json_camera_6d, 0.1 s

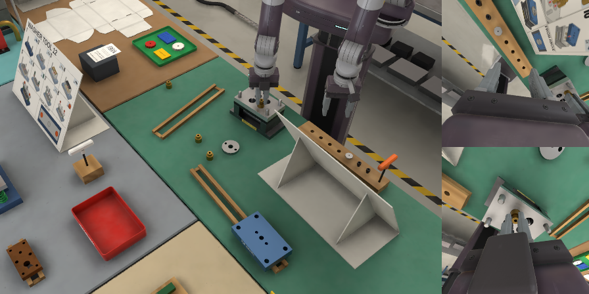R 139 -163 1506, 0 67 74, -100 1 -1, 14. L 362 -112 1376, -1 67 74, -100 -7 6, 60. Base. Camera 1974, 0 -67 -74
{"right": {"position": [0.139, -0.163, 1.506], "rotation": [0.014, 0.739, -0.673, -1.000, 0.008, -0.012], "gripper": 0.014}, "left": {"position": [0.362, -0.112, 1.376], "rotation": [-0.089, 0.735, -0.673, -0.996, -0.069, 0.056], "gripper": 0.060}, "base": [0.000, 0.000, 0.000]}

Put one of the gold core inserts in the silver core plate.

{"right": {"position": [0.139, -0.162, 1.507], "rotation": [0.014, 0.740, -0.673, -1.000, 0.008, -0.012], "gripper": 0.000}, "left": {"position": [0.362, -0.112, 1.376], "rotation": [-0.089, 0.734, -0.673, -0.996, -0.069, 0.056], "gripper": 0.060}, "base": [0.000, 0.000, 0.000]}
